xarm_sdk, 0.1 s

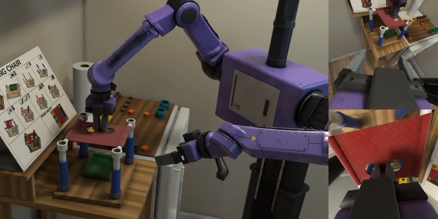R 518 -313 1046, 0 1 -100, 74 -67 0, 17. L 474 46 1139, 20 -79 -57, -97 -24 0, 94. Base. Camera 1059 784 1735, -53 -72 -44, -82 56 7
right.set_servo_cartesian([517.8, -313.3, 1045.6, -179.8, -0.2, 48.0])
right.set_gripper_position(156)
left.set_servo_cartesian([474.1, 45.5, 1139.3, 179.9, -54.9, -76.0])
left.set_gripper_position(850)
base.move(0.0, 0.0, 0.0)

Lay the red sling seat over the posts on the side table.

right.set_servo_cartesian([518.0, -313.3, 1042.4, -179.9, -0.3, 47.9])
right.set_gripper_position(3)
left.set_servo_cartesian([474.0, 45.5, 1139.4, 179.9, -54.9, -76.0])
